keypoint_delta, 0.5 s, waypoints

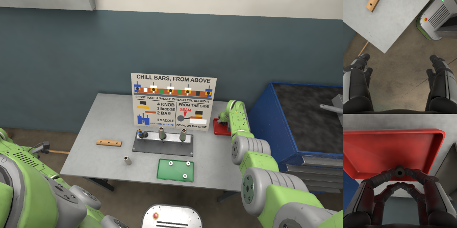R 340 853 545, 11 94 33, -99 8 9, 15, tips 18 -15 146, 18 16 146, -18 7 146, -18 -4 146. L -500 637 180, 0 100 0, 58 0 -82, 126, tips 18 74 147, 18 -74 146, -18 -74 147, -18 74 147. Base. Head 5 55. Camera 1656, 0 82 57, 100 0 0

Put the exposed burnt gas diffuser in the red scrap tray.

R500506500485501501514499499t500511495i500484493m500485492r500516492 L500500500t500500500i500501500m500500500r500500500 B500500500
